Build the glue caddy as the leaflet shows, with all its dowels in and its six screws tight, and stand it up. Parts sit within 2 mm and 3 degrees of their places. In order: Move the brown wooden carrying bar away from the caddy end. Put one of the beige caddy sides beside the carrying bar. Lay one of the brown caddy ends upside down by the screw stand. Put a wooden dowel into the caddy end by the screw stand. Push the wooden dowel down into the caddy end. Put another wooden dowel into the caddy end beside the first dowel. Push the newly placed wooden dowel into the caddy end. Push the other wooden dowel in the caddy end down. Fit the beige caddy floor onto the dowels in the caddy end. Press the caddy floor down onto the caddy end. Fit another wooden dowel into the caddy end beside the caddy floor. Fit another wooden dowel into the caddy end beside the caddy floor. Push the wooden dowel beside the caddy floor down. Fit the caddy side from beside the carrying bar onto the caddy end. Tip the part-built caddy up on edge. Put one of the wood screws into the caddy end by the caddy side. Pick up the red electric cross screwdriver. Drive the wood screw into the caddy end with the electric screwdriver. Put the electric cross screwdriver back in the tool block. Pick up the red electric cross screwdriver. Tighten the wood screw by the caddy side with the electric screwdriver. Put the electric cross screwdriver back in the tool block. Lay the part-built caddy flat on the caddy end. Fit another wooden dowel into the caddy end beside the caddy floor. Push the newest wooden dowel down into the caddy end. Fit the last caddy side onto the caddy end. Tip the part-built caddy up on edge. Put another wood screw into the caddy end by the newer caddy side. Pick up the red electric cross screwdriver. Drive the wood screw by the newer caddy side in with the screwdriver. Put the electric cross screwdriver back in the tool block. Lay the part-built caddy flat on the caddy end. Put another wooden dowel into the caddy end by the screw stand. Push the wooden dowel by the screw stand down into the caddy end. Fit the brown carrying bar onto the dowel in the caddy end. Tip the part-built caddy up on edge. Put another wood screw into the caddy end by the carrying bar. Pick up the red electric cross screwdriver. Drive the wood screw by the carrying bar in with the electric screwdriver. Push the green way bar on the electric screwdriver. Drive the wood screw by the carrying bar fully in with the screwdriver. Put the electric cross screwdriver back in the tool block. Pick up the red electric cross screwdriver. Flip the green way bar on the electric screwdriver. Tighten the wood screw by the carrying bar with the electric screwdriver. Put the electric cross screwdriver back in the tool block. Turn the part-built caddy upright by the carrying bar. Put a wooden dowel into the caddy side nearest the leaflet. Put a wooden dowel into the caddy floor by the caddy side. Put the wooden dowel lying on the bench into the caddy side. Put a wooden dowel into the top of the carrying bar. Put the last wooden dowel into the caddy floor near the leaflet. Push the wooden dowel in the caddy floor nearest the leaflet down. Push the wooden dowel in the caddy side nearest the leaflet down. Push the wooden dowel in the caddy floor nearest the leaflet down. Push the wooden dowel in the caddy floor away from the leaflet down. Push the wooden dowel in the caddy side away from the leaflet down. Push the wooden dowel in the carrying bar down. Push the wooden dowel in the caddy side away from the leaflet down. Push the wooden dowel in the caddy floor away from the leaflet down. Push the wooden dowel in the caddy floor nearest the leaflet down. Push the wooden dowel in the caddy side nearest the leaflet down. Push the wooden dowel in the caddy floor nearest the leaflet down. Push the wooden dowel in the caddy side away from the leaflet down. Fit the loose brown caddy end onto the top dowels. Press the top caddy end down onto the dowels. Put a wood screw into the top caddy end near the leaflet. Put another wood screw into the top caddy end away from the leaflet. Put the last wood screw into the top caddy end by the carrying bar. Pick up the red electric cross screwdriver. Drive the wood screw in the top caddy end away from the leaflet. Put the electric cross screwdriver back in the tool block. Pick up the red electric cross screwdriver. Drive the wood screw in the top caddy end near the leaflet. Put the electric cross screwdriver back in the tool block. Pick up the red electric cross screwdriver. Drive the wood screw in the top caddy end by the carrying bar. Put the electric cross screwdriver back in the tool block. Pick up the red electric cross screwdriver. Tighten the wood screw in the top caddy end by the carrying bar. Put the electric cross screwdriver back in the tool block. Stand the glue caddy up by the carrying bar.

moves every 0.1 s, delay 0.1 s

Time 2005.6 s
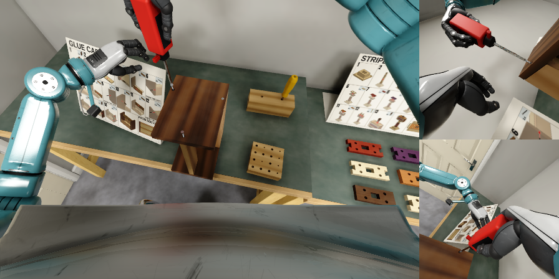C563 R475552340500600500410500544035t515519624i519569625m504569625e562526310 L454586358542565563438572468021t515471624i521436626m504435625e404593256 E500562

R500503501
R501504501
R501505501
R500506501
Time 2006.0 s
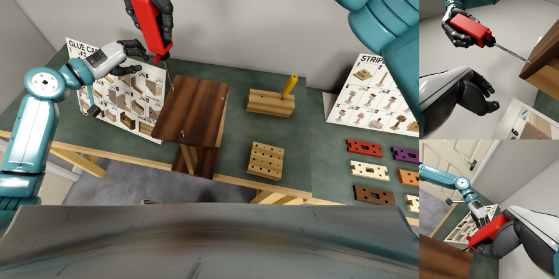C562 R471554339500600500411500545035t514519624i519569625m504569625e557527308 L449587357543565563438572468021t515471624i521436626m504435625e399594255 E500562

hold
hold
hold
hold
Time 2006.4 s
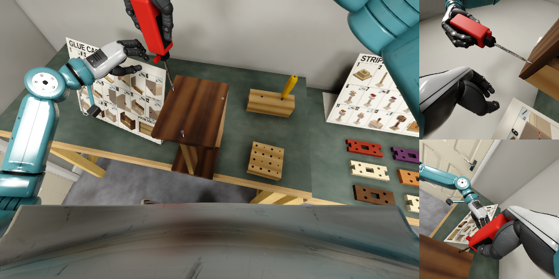C562 R471554339500600500411500545035t514519624i519568625m504569625e557527308 L449587357543565563438572468021t515471624i521436626m504435625e399594255 E500562

hold
hold
hold
hold
